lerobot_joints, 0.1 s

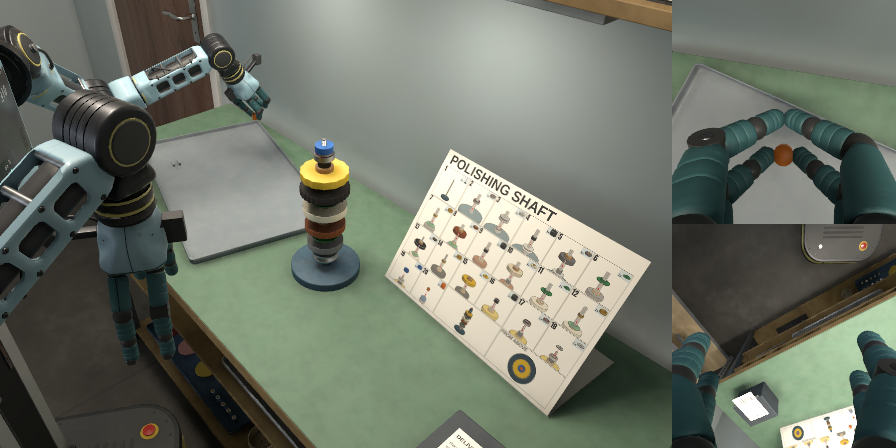R joints 49 82 -22 127 -77 115 135, 338 -331 353, 0 0 -100, 0 100 0, 112, tips 19 -66 131, 19 66 131, -19 66 131, -19 -66 131. L joints 17 42 11 82 24 -79 113, 527 587 152, 40 33 -86, 62 -78 -1, 0, tips 19 7 129, 19 -7 128, -19 -15 130, -19 14 130. Torso joints 743. Base. Camera 453 -816 812, 16 78 -60, 98 -20 0
{"right_j1.pos": 49.4, "right_j2.pos": 81.7, "right_j3.pos": -22.1, "right_j4.pos": 127.3, "right_j5.pos": -76.9, "right_j6.pos": 115.1, "right_j7.pos": 135.2, "right_grip.pos": 100, "right_thumb_x.pos": 18.6, "right_thumb_y.pos": -65.9, "right_thumb_z.pos": 131.2, "right_index_x.pos": 18.6, "right_index_y.pos": 65.7, "right_index_z.pos": 131.2, "right_middle_x.pos": -18.6, "right_middle_y.pos": 65.7, "right_middle_z.pos": 131.2, "right_ring_x.pos": -18.6, "right_ring_y.pos": -65.7, "right_ring_z.pos": 131.2, "left_j1.pos": 17.0, "left_j2.pos": 42.3, "left_j3.pos": 11.2, "left_j4.pos": 81.9, "left_j5.pos": 24.4, "left_j6.pos": -79.4, "left_j7.pos": 112.8, "left_grip.pos": 0, "left_thumb_x.pos": 18.7, "left_thumb_y.pos": 7.3, "left_thumb_z.pos": 128.6, "left_index_x.pos": 18.6, "left_index_y.pos": -7.1, "left_index_z.pos": 127.9, "left_middle_x.pos": -18.6, "left_middle_y.pos": -14.9, "left_middle_z.pos": 130.5, "left_ring_x.pos": -18.6, "left_ring_y.pos": 14.4, "left_ring_z.pos": 130.4, "t1.pos": 743.2, "forward.pos": 0.0, "left.pos": 0.0, "turn_left.pos": 0.0}

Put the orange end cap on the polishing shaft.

{"right_j1.pos": 49.4, "right_j2.pos": 81.8, "right_j3.pos": -22.1, "right_j4.pos": 127.3, "right_j5.pos": -76.9, "right_j6.pos": 115.1, "right_j7.pos": 135.2, "right_grip.pos": 100, "right_thumb_x.pos": 18.6, "right_thumb_y.pos": -65.8, "right_thumb_z.pos": 131.2, "right_index_x.pos": 18.6, "right_index_y.pos": 65.7, "right_index_z.pos": 131.2, "right_middle_x.pos": -18.6, "right_middle_y.pos": 65.7, "right_middle_z.pos": 131.2, "right_ring_x.pos": -18.6, "right_ring_y.pos": -65.7, "right_ring_z.pos": 131.2, "left_j1.pos": 14.3, "left_j2.pos": 42.5, "left_j3.pos": 12.7, "left_j4.pos": 94.6, "left_j5.pos": 30.1, "left_j6.pos": -86.8, "left_j7.pos": 108.9, "left_grip.pos": 0, "left_thumb_x.pos": 18.7, "left_thumb_y.pos": 6.8, "left_thumb_z.pos": 128.1, "left_index_x.pos": 18.6, "left_index_y.pos": -5.6, "left_index_z.pos": 127.2, "left_middle_x.pos": -18.6, "left_middle_y.pos": -5.5, "left_middle_z.pos": 126.8, "left_ring_x.pos": -18.6, "left_ring_y.pos": 5.1, "left_ring_z.pos": 126.9, "t1.pos": 743.2, "forward.pos": -0.1, "left.pos": 0.1, "turn_left.pos": 0.0}
